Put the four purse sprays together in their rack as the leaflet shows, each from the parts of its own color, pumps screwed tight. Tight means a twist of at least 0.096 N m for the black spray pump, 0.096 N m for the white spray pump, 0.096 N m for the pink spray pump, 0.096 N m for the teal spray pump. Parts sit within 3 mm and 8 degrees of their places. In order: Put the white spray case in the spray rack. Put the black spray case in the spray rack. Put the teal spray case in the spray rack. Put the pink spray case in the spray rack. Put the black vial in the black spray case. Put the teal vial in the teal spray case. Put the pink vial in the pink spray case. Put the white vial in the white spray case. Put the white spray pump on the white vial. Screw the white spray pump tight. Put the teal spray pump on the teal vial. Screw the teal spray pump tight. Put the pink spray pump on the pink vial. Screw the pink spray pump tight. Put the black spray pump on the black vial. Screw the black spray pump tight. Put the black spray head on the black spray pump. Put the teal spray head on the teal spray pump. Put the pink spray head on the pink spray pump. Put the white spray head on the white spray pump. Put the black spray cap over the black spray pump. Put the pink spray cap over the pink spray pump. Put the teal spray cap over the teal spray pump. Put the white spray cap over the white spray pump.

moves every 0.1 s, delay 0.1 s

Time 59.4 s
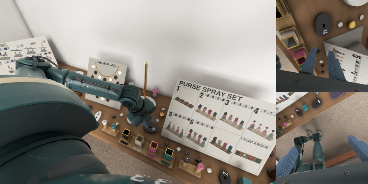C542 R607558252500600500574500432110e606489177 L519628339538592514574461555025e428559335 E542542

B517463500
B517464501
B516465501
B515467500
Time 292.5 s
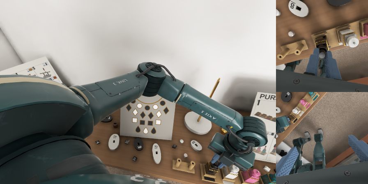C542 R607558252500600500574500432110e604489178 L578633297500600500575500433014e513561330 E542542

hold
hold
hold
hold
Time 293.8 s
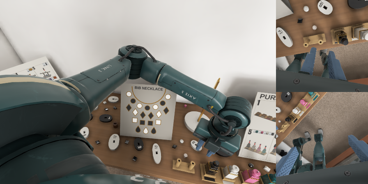C542 R607558252500600500574500432110e604489178 L560618303500600502581502441026e497552342 E542542

L448493520501493501500
L448494521501492501500
L448494522501492501500
L450495522501493501500e443490502
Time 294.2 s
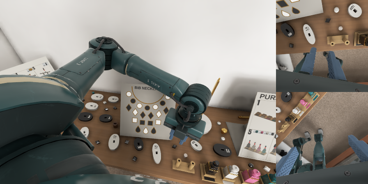C542 R607558252500600500574500432110e604489178 L535614313498600504588503452026e468548349 E542542

L450496524502493501500
L451496524502492501500
L451497526502492501500
L452498527502493500500
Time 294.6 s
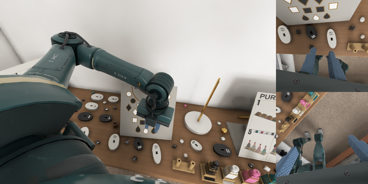C542 R607558252500600500574500432110e604489178 L516612323497600506592505461026e448545348 E542542

L453498528503492500500
L453499529503492500500
L454500531503492500500
L454501533504492500500
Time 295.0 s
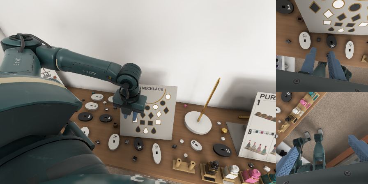C542 R607558252500600500574500432110e604489178 L495611335497600510596505472026e423544337 E542542

L456503534504492500500
L457505535504492500500
L459506537505492500500
L461507539505492499500
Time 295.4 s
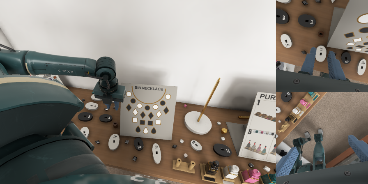C542 R607558252500600500574500432110e604489178 L476612350497599514599506484026e407542323 E542542

Re500499500 L463510540505492499500e489501485
L465512541505491500500e494503491
L467513543506491500500
L469515544506492500500
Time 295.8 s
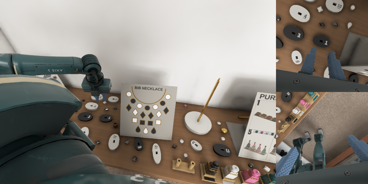C542 R607558252500600500574500432110e604489178 L459617368496598521600505498026e402542316 E542542

L472518544506492499500
L474520544506492499500
L476521546507491500500
L478522546507491500500
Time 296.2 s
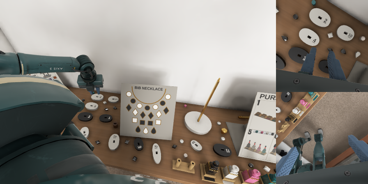C542 R607558252500600500574500432110e604489178 L446624388494596529599503511026e404542320 E542542

L480523546507492500500
L482524545507492500500
L485523542506492500500
L487520536506493500500
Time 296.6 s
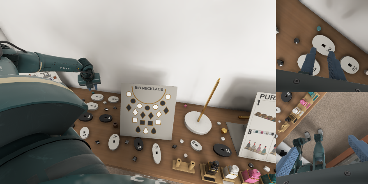C542 R607558252500600500574500432110e604489178 L437634408489592537597502524026e414545330 E542542

L493512521504496500500
L500504507
hold
L502501500
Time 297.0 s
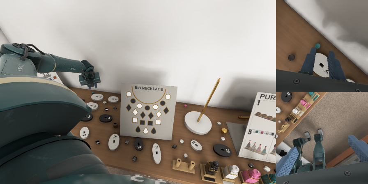C542 R607558252500600500574500432110e604489178 L433639418487590541595500530026e421549336 E542542

hold
L500499499
L498493498499503500500
L495489498499507500500
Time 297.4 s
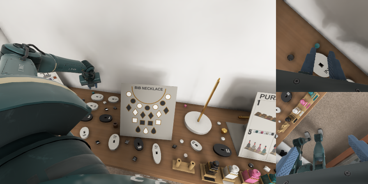C542 R607558252500600500574500432110e604489178 L433640418487590541595500530026e421549335 E542542

L492498501500508500500
L492510503500508499500
L495511502500505500500
hold
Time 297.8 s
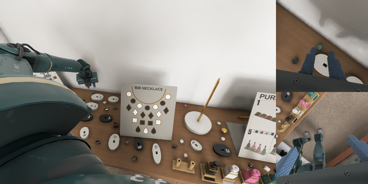C542 R607558252500600500574500432110e604489178 L430639418492591541598500520026e419548334 E542542

hold
hold
L499511503e509503506
L498521507e518509511
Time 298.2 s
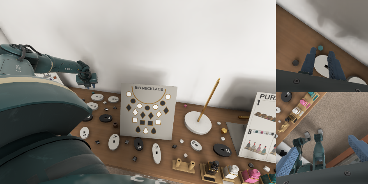C542 R607558252500600500574500432110e604489178 L430640418492591542598500518026e420549334 E542542

L498524509
L497525507500501500500
L498520504
L499513501
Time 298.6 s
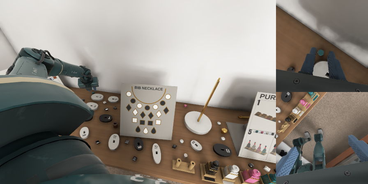C542 R607558252500600500574500432110e604488178 L429650421492591541598500518026e428555339 E542542

L500508500
L500506500
hold
L500501500
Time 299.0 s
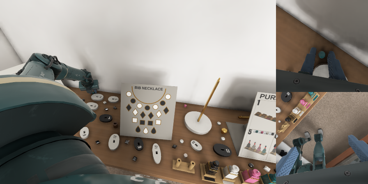C542 R607558252500600500574500432110e604489178 L429655421493591542598500517026e431558339 E542542

hold
L500500500500500500474
hold
hold
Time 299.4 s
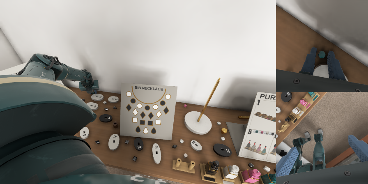C542 R607558252500600500574500432110e604488178 L429655421493591542598500517020e431559339 E542542

hold
hold
hold
L500484500
L500468500
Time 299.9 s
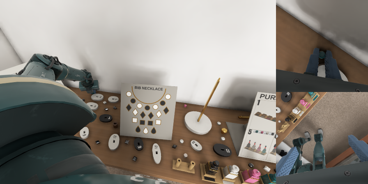C542 R607558252500600500574500432110e604488178 L429654421492591541599500517014e431559339 E542542

L501458498
L503455493
L509464479
L516474465501499500500
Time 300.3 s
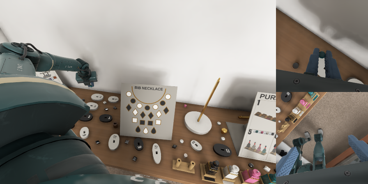C542 R607558252500600500574500432110e604488178 L431635417492591542598500517014e417546332 E542542

L521480459
L522483457501500499500
L523483457
L524483457500500500500
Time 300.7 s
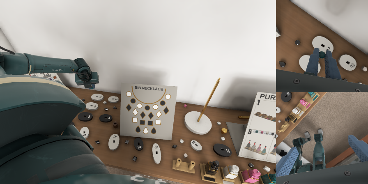C542 R607558252500600500574500432110e604488178 L440626399492590544598500518014e405543320 E542542

L525483459
L526482460500500500500e489499485
L528481462e492501489
L530480463e496501495
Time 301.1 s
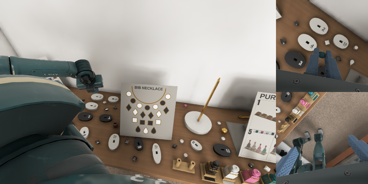C542 R607557252500600500574500432110e604488178 L449618383492589545598500518014e401541315 E542542

L533480465e502500501
L535481468e506501508
L539482471e511502517
L541484475
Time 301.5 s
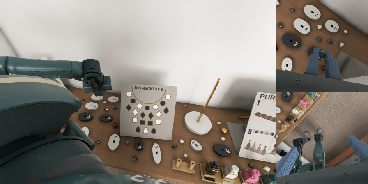C542 R607558252500600500574500432110e604489178 L466609367492589544598500518014e402542317 E542542

L543486478498500500500
L545488480
L548490483
L548492486499500500500
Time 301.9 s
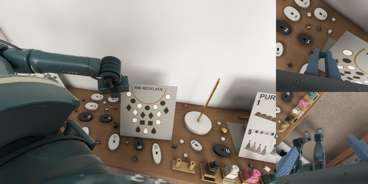C542 R607558252500600500574500432110e604489178 L483604359492590543598500518014e411543327 E542542

L544494489
Re500500500 L538495491e539496524
L522498495
L507499498499501499500
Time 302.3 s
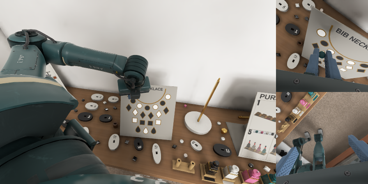C542 R607558252500600500574500432110e604488178 L501601354492590542598500518014e431542342 E542542

hold
hold
hold
B501497501
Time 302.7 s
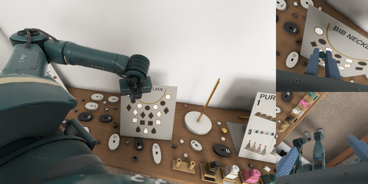C542 R607558252500600500574500432110e604488178 L501601354493591541598500517014e431542342 E542542

B503494503
L501500500 B504489506
B506485508
B508481510
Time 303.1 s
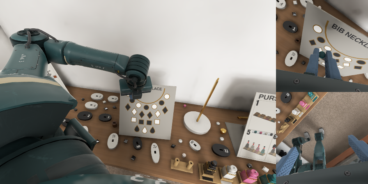C542 R607558252500600500574500432110e603488178 L501601354493591541598500517014e431542342 E542542

B509478512
B510474514
B512471515
B513468517
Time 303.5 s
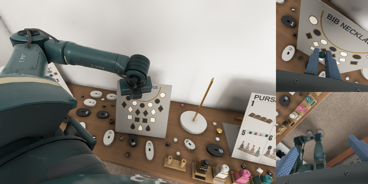C542 R607558252500600500574500432110e604488178 L501601354493591541598499517014e431542342 E542542

B514467518
B515465519
B515464519
B515463520
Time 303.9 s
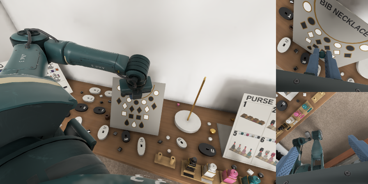C542 R607558252500600500574500432110e602488178 L501601354493591541598500517014e430542343 E542542

B515463520
B516463520
B515463520
B514465519
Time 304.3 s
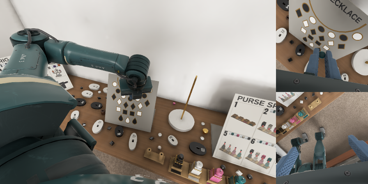C542 R607558252500600500574500432110e602488178 L501601354493591541598500517014e430542343 E542542

B514467518
B513470516
B511472515
B510475513
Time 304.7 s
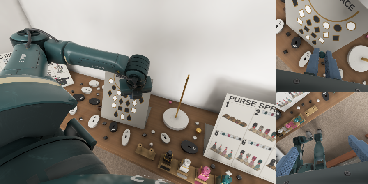C542 R607558252500600500574500432110e602488178 L501601354493591541598500517014e430542343 E542542

B509479511
B507482510
B505486508
B504491505
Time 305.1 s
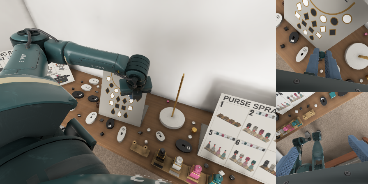C542 R607558252500600500574500432110e603488178 L501601354493591541598500517014e430542342 E542542

B502495503
hold
hold
hold
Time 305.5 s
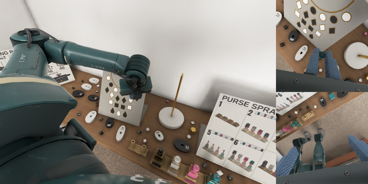C542 R607558252500600500574500432110e604489178 L501601354493591541598500517014e431542342 E542542

hold
hold
L514504488500503500500
L528509475500507500500
L536511468500509500500
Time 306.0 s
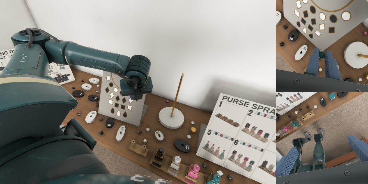C542 R607558252500600500574500432110e604488178 L503602352494591541599499516014e434542343 E542542

L538512466500510500500
L539512465500510500500
L539512465500510500500e556506507
L539512466500510500500
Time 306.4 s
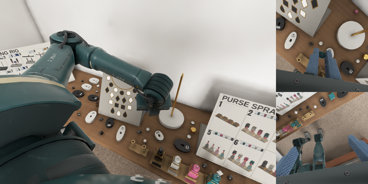C542 R607558252500600500574500432110e604488178 L520607337499591542600500501014e454546349 E542542

L539511466500510499500
L539512465499510499500
L539512465499510499500
L539512465500510500500
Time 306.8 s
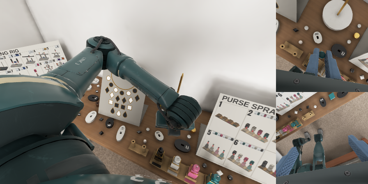C542 R607558252500600500574500432110e604488178 L537612322506591542599500486014e478550348 E542542

L539512465500510500500
L540512465500510500500
L539512465500510499500
L539512465500510499500
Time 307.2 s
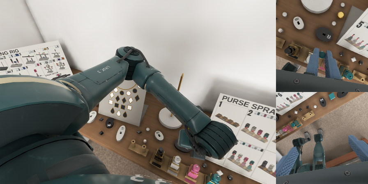C542 R607558252500600500574500432110e604488178 L556618305512591540595501470014e504556338 E542542

L539511465500510499500
L535511468500509500500
L529509473500508500500
L517505485
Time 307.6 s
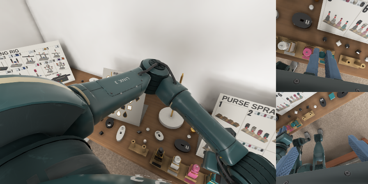C542 R607558252500600500574500432110e604488178 L570623291517591539591501459014e516558328 E542542

L506501495
hold
hold
hold
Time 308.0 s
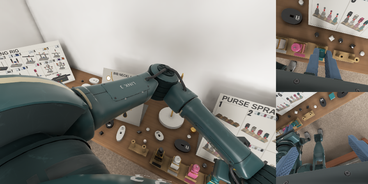C542 R607558252500600500574500432110e604489178 L575624287519591538589500455014e520559324 E542542

hold
L499500501
hold
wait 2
L501508500
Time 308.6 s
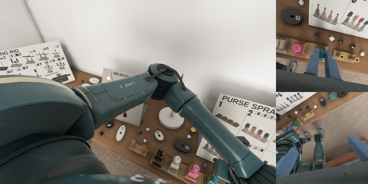C542 R607558252500600500574500432110e604489178 L575624287519591538589500455014e520559325 E542542

L502515499
L502515499
L501510499
L500508500
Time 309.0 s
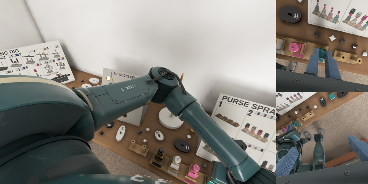C542 R607558252500600500574500432110e604489178 L575629287519591538589500455014e520561324 E542542

L500507500
L500508500
L500509500
hold
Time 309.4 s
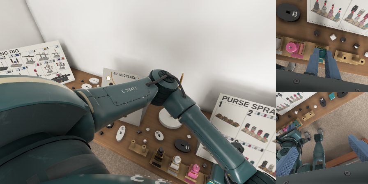C542 R607558252500600500574500432110e604488178 L575632287519590538589500455014e520563323 E542542

L499504500499501500500
hold
hold
L499499500
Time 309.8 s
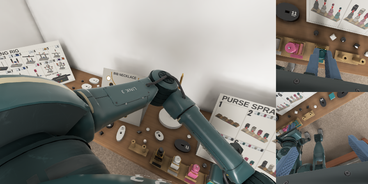C542 R607558252500600500574500432110e604489178 L575633287520590538589500455014e520563323 E542542

L499495500
L500494500
hold
hold
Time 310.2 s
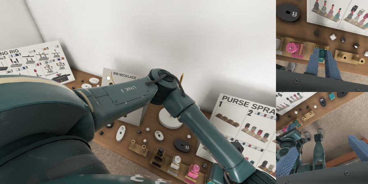C542 R607558252500600500574500432110e604489178 L575631287519591538589500455014e520562324 E542542

hold
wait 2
L501500499
hold
hold
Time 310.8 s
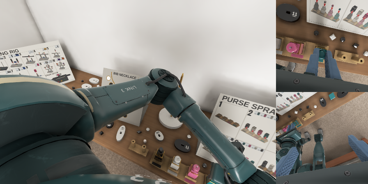C542 R607558252500600500574500432110e604489178 L575631287519591538589500455014e520562323 E542542

hold
L500503500
L500506500
hold
L500501499500500500516
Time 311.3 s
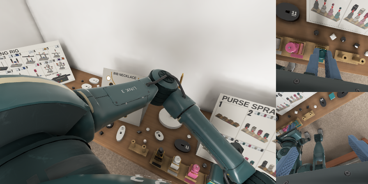C542 R607558252500600500574500432110e604489178 L575632287519591538589500455014e520563323 E542542

hold
hold
hold
hold
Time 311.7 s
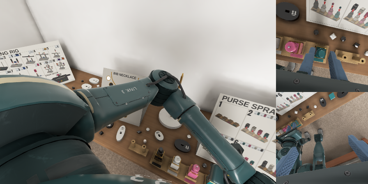C542 R607558252500600500574500432110e604489178 L575632287519591538589500455030e520563323 E542542

hold
L500487501
L502473503
L508463510502500499500
L513458519504500498500
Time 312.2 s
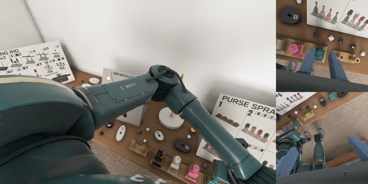C542 R607558252500600500574500432110e604489178 L576625288519590538589500455030e520560324 E542542

L517458528504501498500e496475510
L518460534504501498500e493477511
L515463539504501498500e491478511
L512464540504501498500e488479512
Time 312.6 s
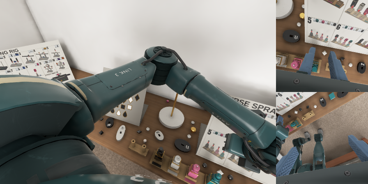C542 R607557252500600500574500432110e604488178 L584604303523587544588500453030e517546330 E542542

L509467542504501498500
L507468545504501498500
L503470546503501499500
L500470547503501499500
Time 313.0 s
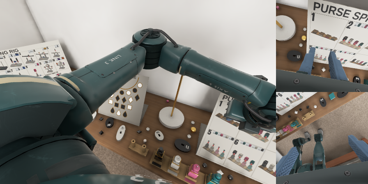C542 R607557252500600500574500432110e604488178 L587591319526584548588500452030e512539334 E542542

L495473547503501498500
L492476548502502498500
L489478549502502499500
L487480548
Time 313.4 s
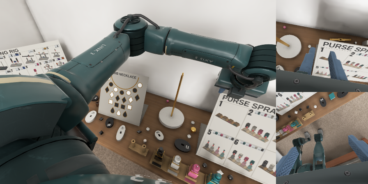C542 R607557252500600500574500432110e604488178 L584580340529582550586500450030e500533341 E542542

L483482548501501499500
L480486548501502500500
L477489549501502500500
L475492547500502500500
